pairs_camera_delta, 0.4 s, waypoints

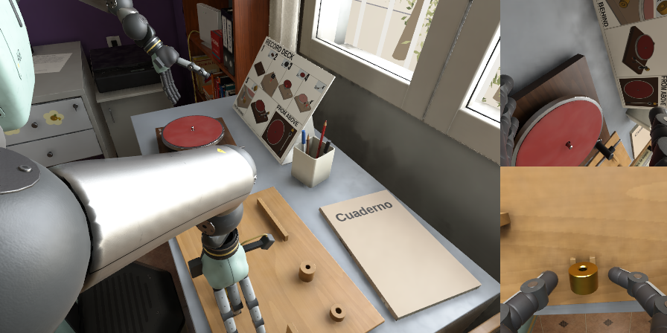R -47 245 590, 1 78 63, 45 56 -70, 49, tips 0 -35 145, 23 103 129, 0 32 147, -23 100 131. L -207 -273 1026, 61 67 42, 78 -41 -47, 126, tips 0 75 145, 23 -74 147, 0 -74 147, -23 -74 147. Base. Camera 592, 0 -78 -63

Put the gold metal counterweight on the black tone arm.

R: position x=+0 y=+0 z=+0 grip=-15 thumb thumb_x=+0 thumb_y=+7 thumb_z=+0 index index_x=+0 index_y=+0 index_z=+1 middle middle_x=+0 middle_y=-8 middle_z=+0 ring ring_x=+0 ring_y=+2 ring_z=-2 | L: position x=+0 y=+0 z=+0 thumb thumb_x=+0 thumb_y=+0 thumb_z=+0 index index_x=+0 index_y=+0 index_z=+0 middle middle_x=+0 middle_y=+1 middle_z=+0 ring ring_x=+0 ring_y=+1 ring_z=+0 | base forward=+0 left=+0 turn_left=+0.0
